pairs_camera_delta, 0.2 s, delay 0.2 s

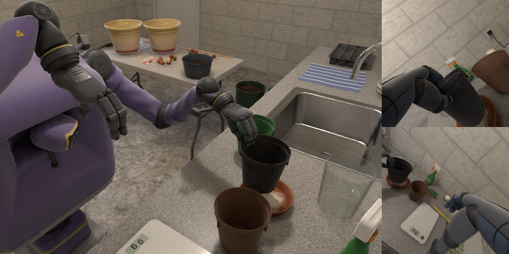R -175 -9 559, 0 84 54, 81 31 -49, 83, tips 17 -11 104, 26 92 107, 7 92 107. L 154 40 803, 35 93 10, -55 12 83, 0, tips 17 -33 105, 26 -46 107, 7 -46 107. Camera 634, -1 -84 -54

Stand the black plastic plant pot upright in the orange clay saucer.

R: position x=+0 y=+0 z=+0 rotation rx=+0.0 ry=+0.0 rz=-0.1 | L: position x=+19 y=+7 z=-11 rotation rx=-0.4 ry=-2.2 rz=-1.9 thumb thumb_x=+3 thumb_y=-27 thumb_z=-14 index index_x=+0 index_y=+21 index_z=-13 middle middle_x=+0 middle_y=+12 middle_z=-6
